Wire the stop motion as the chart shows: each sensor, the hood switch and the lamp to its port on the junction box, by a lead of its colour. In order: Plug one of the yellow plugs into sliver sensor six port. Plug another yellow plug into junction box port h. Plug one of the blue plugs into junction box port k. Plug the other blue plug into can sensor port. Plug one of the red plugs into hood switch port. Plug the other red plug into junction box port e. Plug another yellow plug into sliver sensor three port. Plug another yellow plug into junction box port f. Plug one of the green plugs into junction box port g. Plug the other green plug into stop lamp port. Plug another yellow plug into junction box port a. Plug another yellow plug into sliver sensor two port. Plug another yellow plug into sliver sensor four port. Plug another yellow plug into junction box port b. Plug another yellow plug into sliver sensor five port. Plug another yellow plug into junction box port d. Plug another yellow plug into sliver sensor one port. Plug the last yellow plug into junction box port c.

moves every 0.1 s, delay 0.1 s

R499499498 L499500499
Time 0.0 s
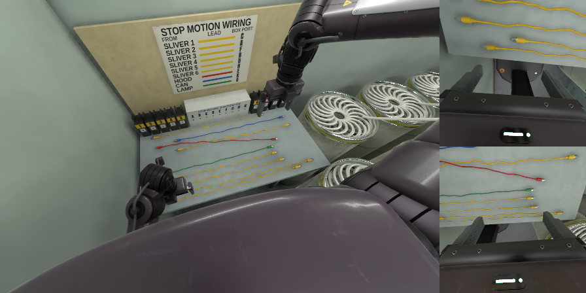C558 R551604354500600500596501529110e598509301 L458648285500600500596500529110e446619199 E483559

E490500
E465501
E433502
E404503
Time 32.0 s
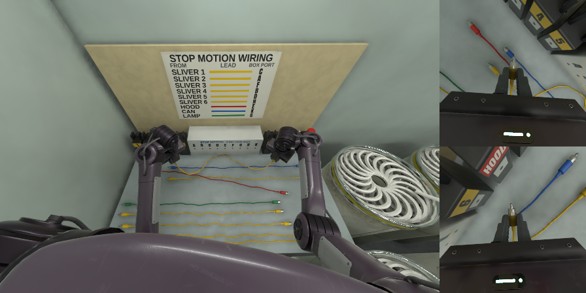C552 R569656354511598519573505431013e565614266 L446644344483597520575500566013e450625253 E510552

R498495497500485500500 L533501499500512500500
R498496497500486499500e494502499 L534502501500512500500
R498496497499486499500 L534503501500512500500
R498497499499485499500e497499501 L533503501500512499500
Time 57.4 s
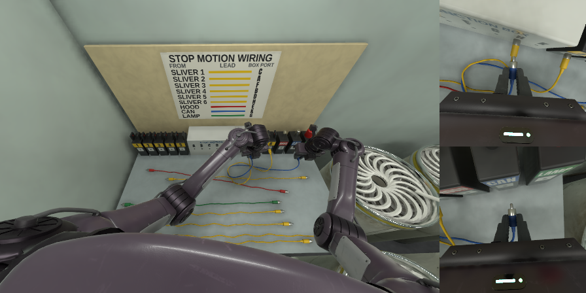C552 R598656357500596526600501496013e577611264 L539650355506596527599490514013e467611284 E510552

R498499510500496500500 L520511509501510499500
R499499509 L511508512501506499500e507483517
R499498507 L502505512
L499501507
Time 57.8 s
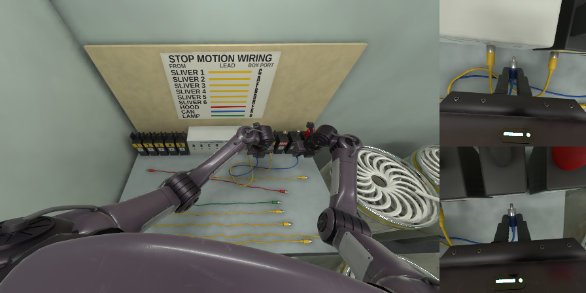C552 R598656361498596526600501502013e579609267 L546655359509596526599490502013e471605291 E510552

hold
hold
R499498499
hold
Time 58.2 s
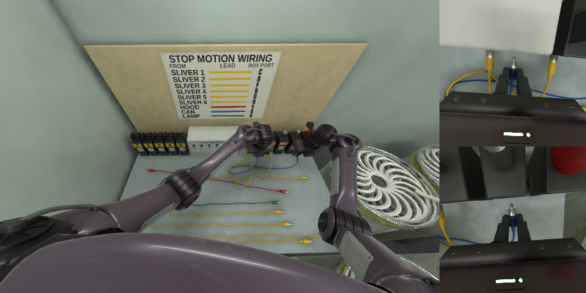C552 R598656362498596527600501501013e580608267 L547655361510596527599489502013e471603292 E510552

hold
R498498499 L498499499
R497498499 L497499499
hold
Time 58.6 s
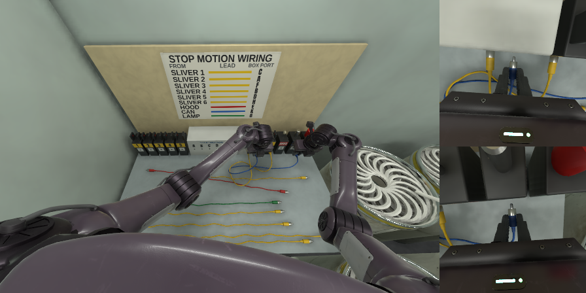C552 R598656362498596527600501501013e580608267 L546655361510596526599489502013e471603292 E510552

hold
hold
R499497500 L499498500
R498496501 L499496501
R498497502 L499497502
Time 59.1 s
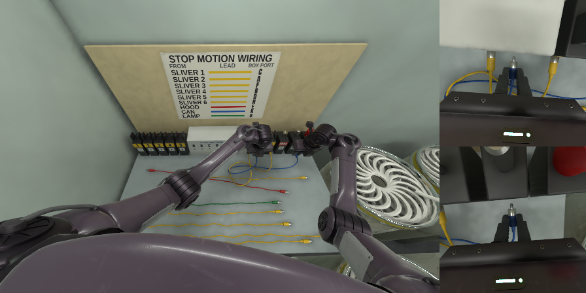C552 R598656362498596526600501501013e580608268 L546655361510596526599490502013e471603292 E510552

R498498502
L499499500
R499498499
hold
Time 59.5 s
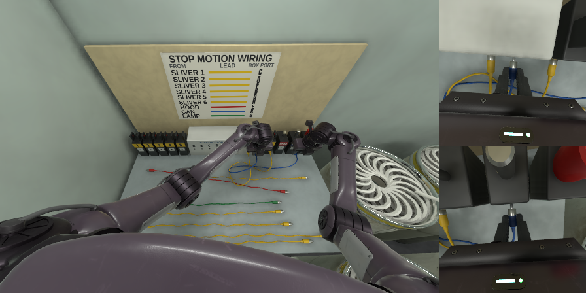C552 R597655363498596526600501502013e580607269 L546655362510596526599490502013e471603293 E510552

hold
hold
L498499499
R499498498
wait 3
R498499499
hold
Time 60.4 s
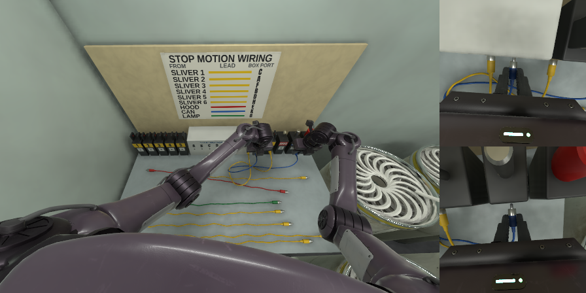C552 R598655363498596527600501501013e580608269 L546655362510596526599489502013e471603293 E510552

R498499501
R498498502
R499498503
R498498504
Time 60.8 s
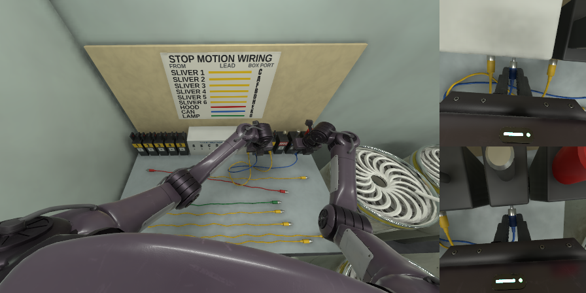C552 R597655364499596526600501501013e580607269 L546655362510596526599490502013e471603293 E510552

R498498504
R498498505
R498498506
R498498507
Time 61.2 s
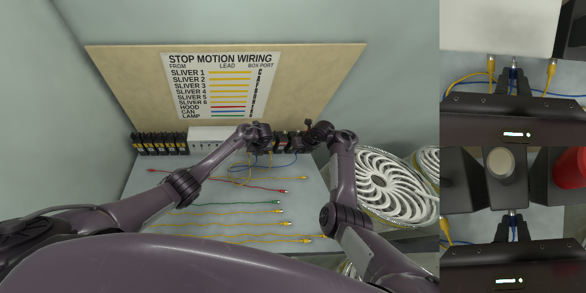C551 R597655366499597526600501502013e581606271 L546655363510596527599490502013e471603294 E510552

R498498509
R498498508
R498498507
hold
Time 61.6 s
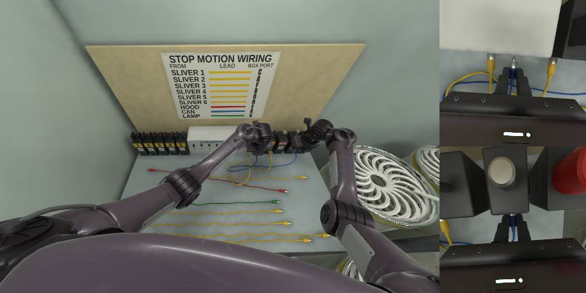C551 R597655368499597525600501502013e581605273 L546655363510596527599489502013e472603294 E510552

R498498505502500500500
R499499503
R499499501
R498499500
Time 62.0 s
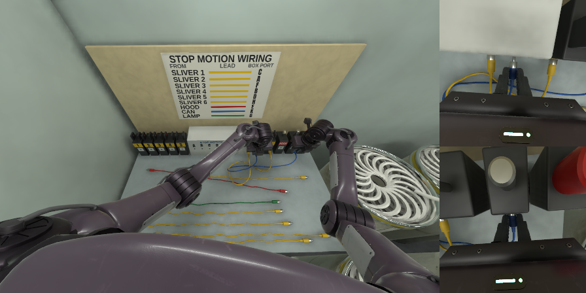C551 R598655367499597526600501502013e581605272 L546655363510596527599489502013e472603294 E510552

R498499498
R498499497
hold
R498498497
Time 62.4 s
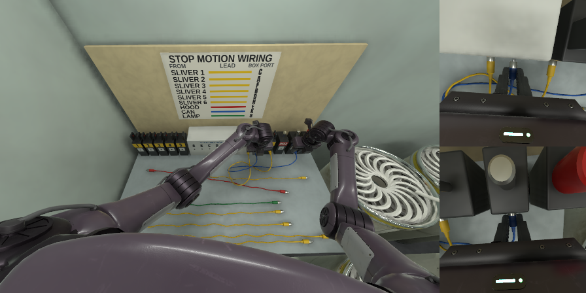C552 R597655366499596527600501502013e581606270 L546655362510596526599489501013e471603293 E510552

hold
hold
R498498497500500500515
hold
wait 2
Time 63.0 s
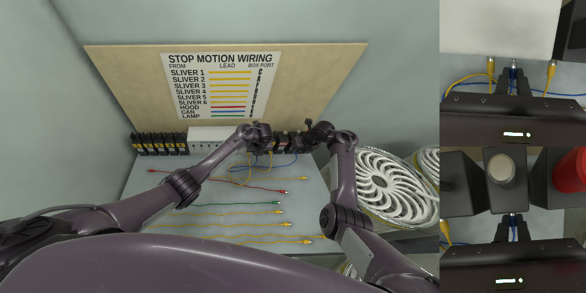C552 R597655365499596527600501501018e580606269 L546655362510596526599490502013e471603292 E510552

R499498498
hold
R499495498
R499487496
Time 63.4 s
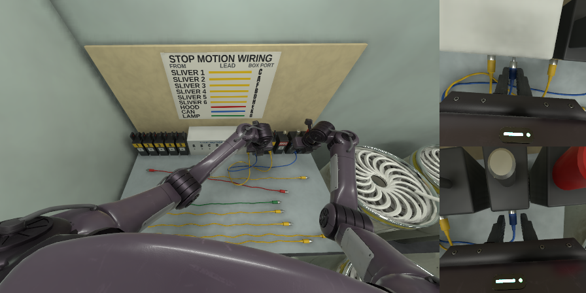C552 R597655365499596527600501502028e581606270 L546655362510596526599490502013e471603293 E510552

R498481493500501500500
R498479490500503500500e482504506
R499483486500507500500
R499492482499512500500e479512492
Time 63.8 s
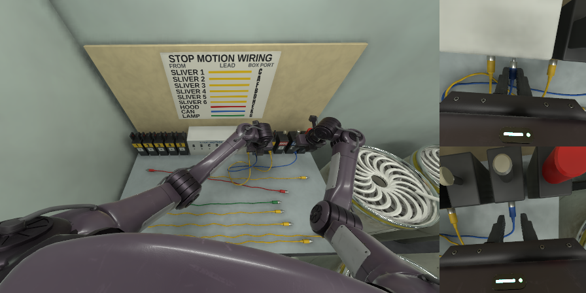C552 R597647362499596527600501498028e575607271 L546654362510596526599490502013e471603293 E510552

R501497480499516499500
R501499479499516499500
R501499480500516500500
R500499481500516500500
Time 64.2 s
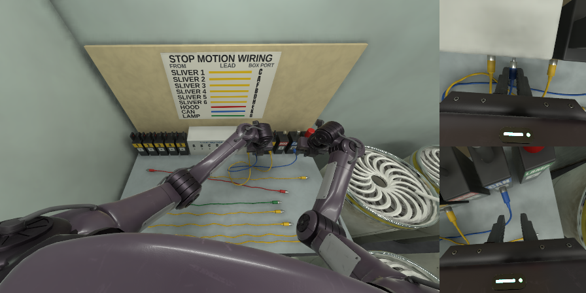C552 R599646354506596526597501475028e567613266 L546655362510596526599489502013e471603293 E510552

R500499480499516500500
R500499480499516500500
R500499481500516500500
R500498481500516500500
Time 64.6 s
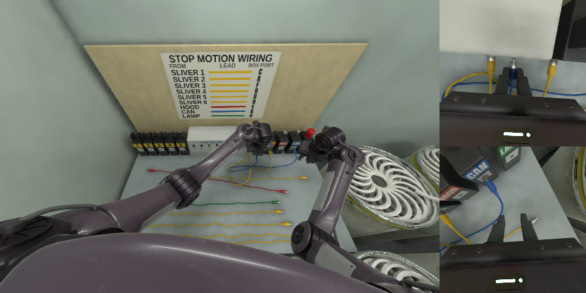C552 R599646345512597523587501451028e562617260 L546655362510596526599489502013e472603293 E510552

R501499481500516500500
R501500481499516499500
R501499483499514499500
R500498487500510500500
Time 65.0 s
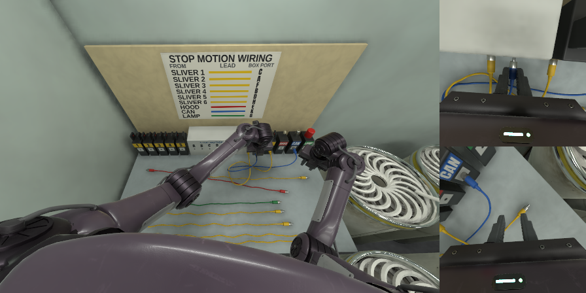C552 R600646338518597519573500432028e561620253 L546655362510596526599489502013e472603293 E510552

R499499491500506500500
R499499496500503500500
hold
hold
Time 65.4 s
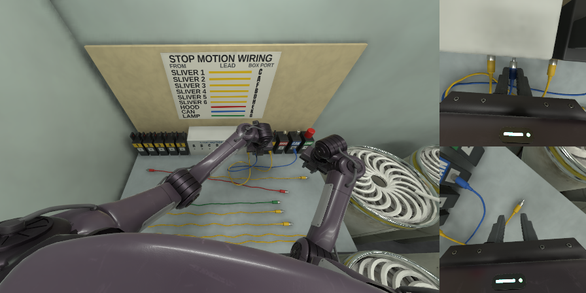C552 R600646335519597517567500426028e560621250 L546655362510596526599489502013e472603293 E510552

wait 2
L499499499
L500499499
L500498500
L499498502
L498499503
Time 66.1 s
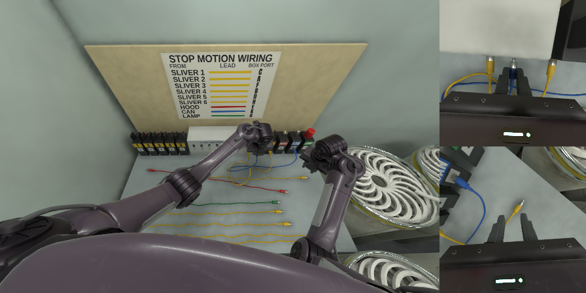C552 R600646335519597517567500426028e560621250 L547655362510596526599489502013e472602293 E510552

L499499504
L499499505
L499498507
L499499508
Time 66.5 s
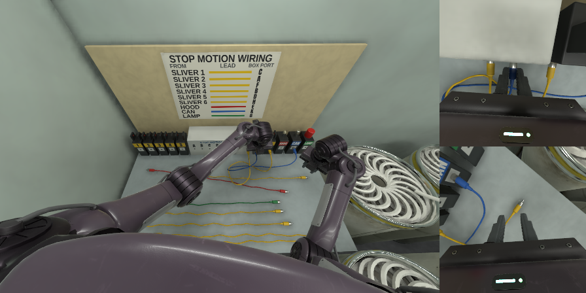C551 R600646335519597517567500426028e560621251 L547655364509596526599490502013e473601295 E510552

L500499509
L500499509
L500499508
L500499509
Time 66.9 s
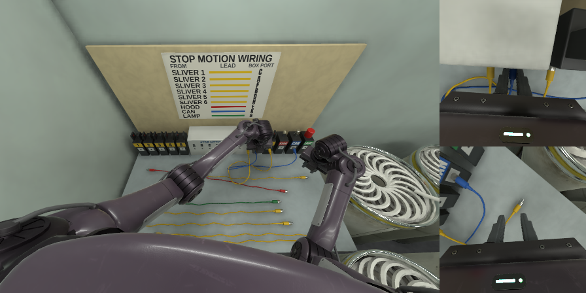C551 R600646335519597517567500426028e561621252 L547655366509596525600490502013e474599297 E510552

L500499508
L500499506
L500499504
L500499502
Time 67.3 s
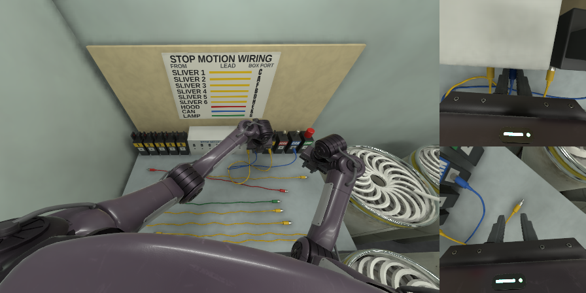C551 R600646336519597517567500426028e561621252 L547655367509596525600490502013e474599297 E510552

L500499500
L500499498
L500499497
hold
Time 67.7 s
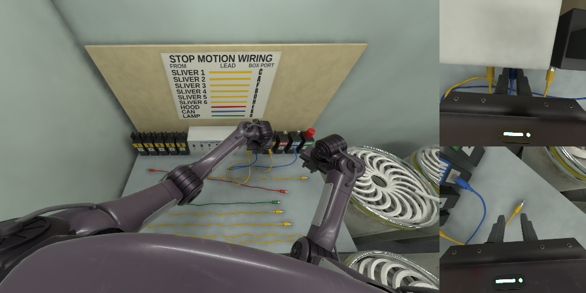C552 R600646335519597517567500426028e561621251 L547655365509596526599490502013e473601295 E510552

hold
L500499496
L500499495
hold
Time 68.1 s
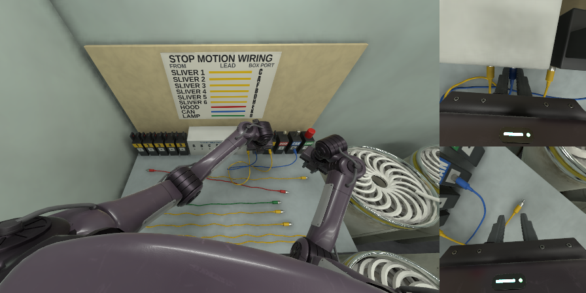C552 R600646335519597517567500426028e560621250 L547655365509596527599490502013e472601294 E510552

hold
L500498495499501500515
hold
hold
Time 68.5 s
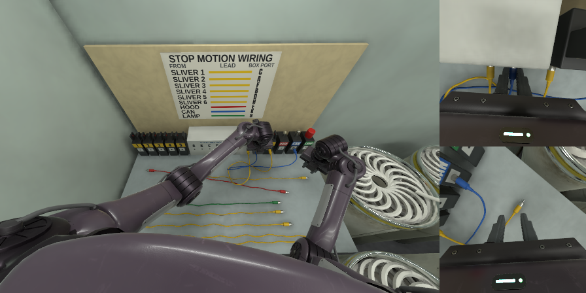C552 R600646334519597517567500426028e560621250 L546655364509596527599490502013e472601294 E510552

hold
hold
L498500498
L498499499
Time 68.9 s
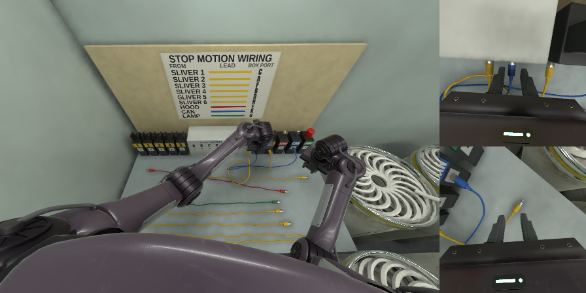C551 R600646335519597517567500426028e560621251 L547654364510596526599490501028e472601294 E510552

L497493498
L497486496
L494481493500499500500
L489479491500498501500
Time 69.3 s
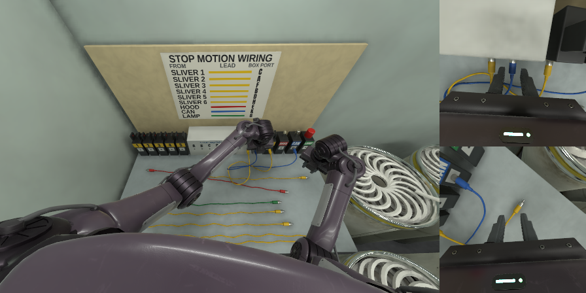C552 R600646335519597517567500426028e560621250 L546652363510596526599490501028e472602293 E510552

L480486491500496501500e496507494
L473494492500494502500
L468498492499493503500
L468498492499493503500
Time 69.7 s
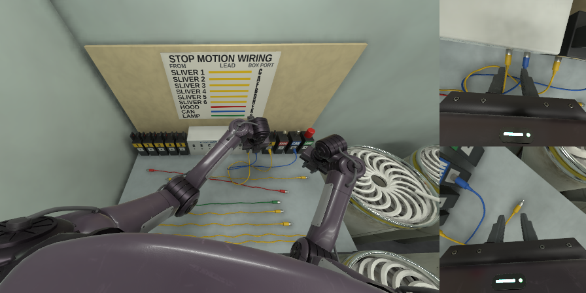C552 R600646335519597517567500426028e560621250 L537645359506596527599492508028e470607289 E510552

L468497492499493502500
L468497492499494502500
L468497491499494503500
L468498491500493503500e488511488
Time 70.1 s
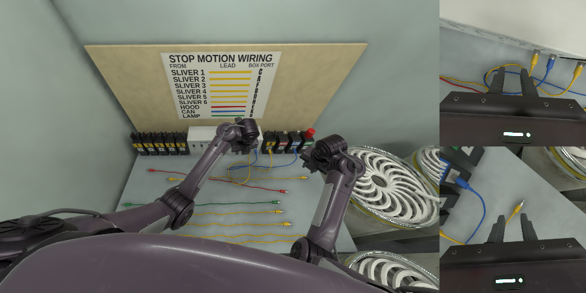C552 R600646335519597517567500426028e560621251 L523644356500597525598495518028e466613282 E510552

L469498492500493503500
L470498492499494503500
L476498493499495502500
L483499494500496501500
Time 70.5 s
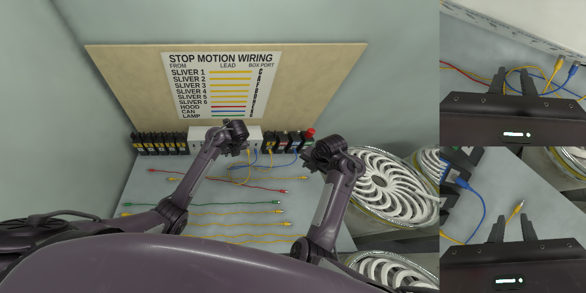C552 R600646335519597517567500426028e560621251 L510643353494597524596499528028e462617276 E510552

L491499497500498501500
hold
hold
hold
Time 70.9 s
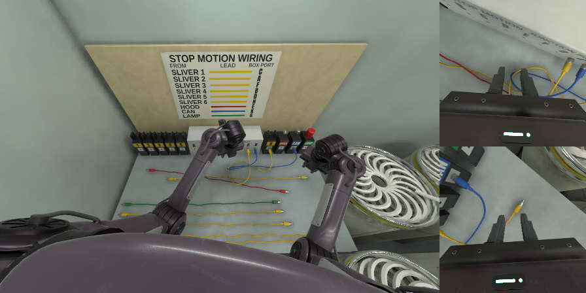C551 R600646335519597517567500426028e560621251 L507643352492597524595500531028e460618274 E510552

hold
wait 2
L500499499
hold
hold
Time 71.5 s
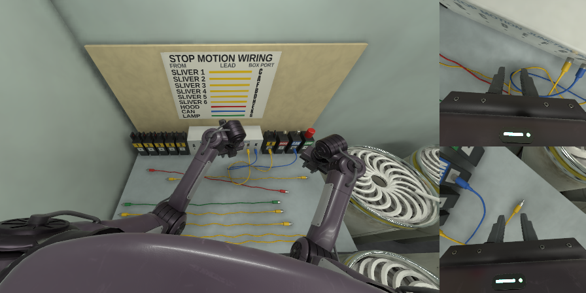C551 R600646335519597517567500426028e560621251 L508643352492597524595500530028e461618274 E510552

hold
R497499498500501500500 L490500498500497500500
R495499496500503500500 L480500497500493500500
R492500494500505500500 L470502496500490500500
R490500493500507500500 L464503495500488500500
